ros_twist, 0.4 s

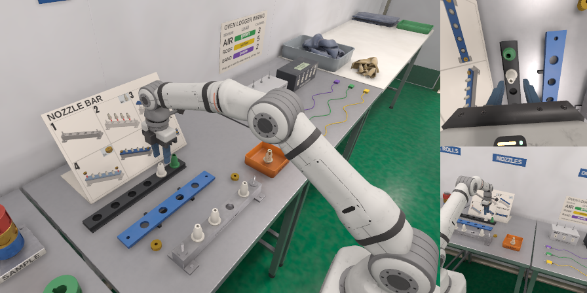R 758 -4 99, -1 0 -100, -100 8 1, 40. Base. Camera 205 504 716, 43 -66 -61, -82 -57 4

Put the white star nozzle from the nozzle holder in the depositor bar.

twist: {linear: {x: 0.005, y: 0.008, z: -0.016}, angular: {x: 0.00, y: 0.00, z: 0.00}}
gripper: {position: 0.040}
cmd_vel: {linear: {x: 0.000, y: 0.000}, angular: {z: 0.000}}
